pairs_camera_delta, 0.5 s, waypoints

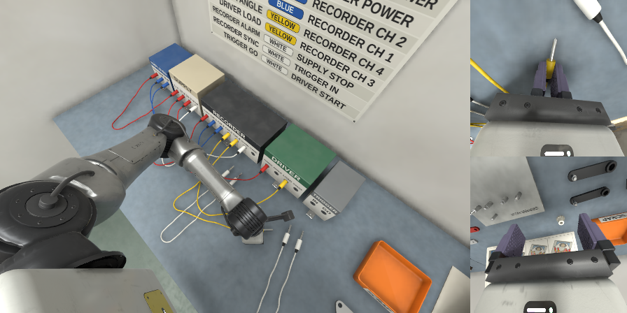R 437 507 356, 0 47 88, -64 -67 36, 94. L 64 225 644, 21 46 86, -1 88 -47, 12. Base. Head 50 62. Camera 1510, 0 -47 -88

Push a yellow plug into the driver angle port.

L: position x=-2 y=-46 z=-48 rotation rx=-0.1 ry=-7.5 rz=-14.6 grip=-12 | base forward=+0 left=+0 turn_left=+0.0
